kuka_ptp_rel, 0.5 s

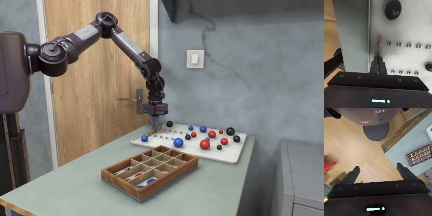R joints 158 11 -119 83 80 115 -42, 307 16 470, 0 0 -100, 0 100 0, 110. L joints 39 134 -88 107 -44 22 20, 100 631 25, 0 0 -100, 79 61 0, 2. Torso joints 736. Base. Camera 1013 221 336, -88 43 -21, 44 90 1

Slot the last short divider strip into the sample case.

R: PTP_REL {A1 0.02, A2 0.08, A3 -0.02, A4 0.08, A5 0.05, A6 0.01, A7 0.03}
L: PTP_REL {A1 -0.90, A2 3.05, A3 2.84, A4 1.22, A5 -1.95, A6 2.27, A7 -0.24}
L: GRIP(0.0)
